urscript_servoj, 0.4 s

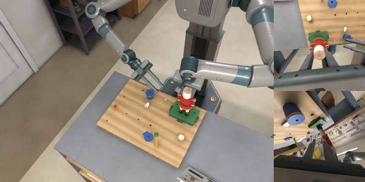R joints 56 52 -99 115 29 4 -117, 498 -35 998, 26 92 -30, -70 39 60, 32. L joints 84 34 -87 109 96 -93 77, 516 134 1092, -20 -2 -98, 5 -100 1, 45. Torso joints 867. Base. Camera 1194 330 2101, -46 -34 -82, -51 86 -7
servoj([0.9820, 0.9027, -1.7288, 2.0146, 0.5065, 0.0696, -2.0482]) # right
rq_move(191) # right
servoj([1.4628, 0.5989, -1.5188, 1.8937, 1.6839, -1.6270, 1.3500]) # left
rq_move(166) # left
set_torso([0.867])
set_base([0.000, 0.000, 0.0000])

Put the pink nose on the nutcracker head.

servoj([0.9807, 0.7391, -1.6404, 2.1130, 0.6949, -0.5758, -1.8210]) # right
servoj([1.4620, 0.5995, -1.5194, 1.8946, 1.6820, -1.6261, 1.3499]) # left
rq_move(186) # left
